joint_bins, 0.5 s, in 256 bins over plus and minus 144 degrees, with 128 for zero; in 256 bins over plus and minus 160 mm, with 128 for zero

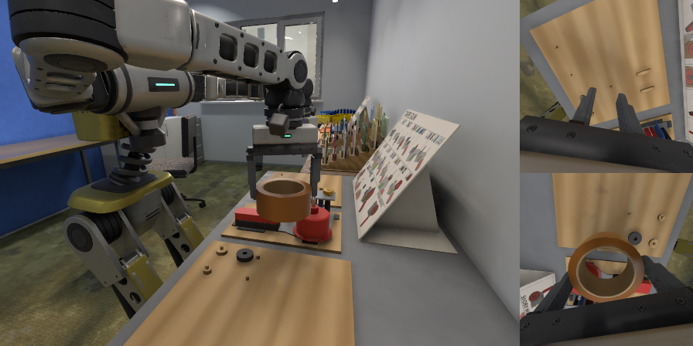R joints 102 35 -104 101 -82 82 -46, 441 -129 144, -1 -1 -100, -94 -35 1, 103. L joints 84 65 -86 112 -93 90 -76, 404 291 121, 0 1 -100, 85 -53 -1, 33. Torso joints 380. Base. Camera 543 -583 323, -29 91 -30, 95 30 -2

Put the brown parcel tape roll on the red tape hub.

127 112 131 110 131 130 127 216 128 128 128 128 128 128 128 77 129 128 128 128
